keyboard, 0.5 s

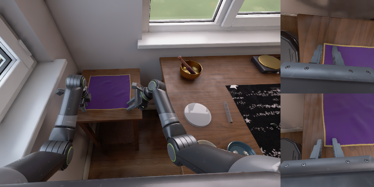R -61 658 412, -67 74 -3, -4 0 100, 26. L -309 660 404, -14 99 0, -4 0 100, 26. Camera 1375, 0 80 60, 100 0 0

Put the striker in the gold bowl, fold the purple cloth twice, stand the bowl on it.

R> x26 L> w1 x26
